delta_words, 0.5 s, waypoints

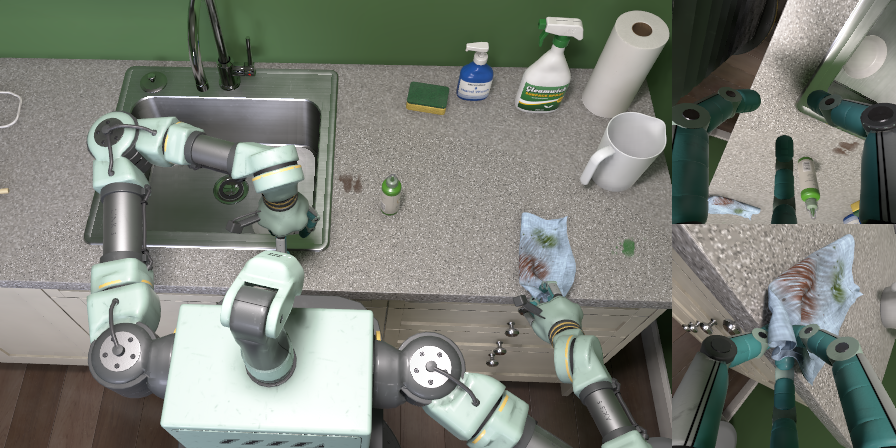R 396 1238 515, 3 64 77, 88 -38 29, 5, tips 0 -11 148, 8 4 147, -10 6 148. L -112 1099 575, 0 100 0, -81 0 58, 46, tips 0 31 147, 27 -15 146, -27 -15 146. Camera 2169, -2 88 48, 100 2 0

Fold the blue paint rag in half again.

R right 2 up 12 away 6 tipnear 3 cw 1 close 5t500512496i487493495m514491494 L right 0 close 1t500500501i500500500m500499500
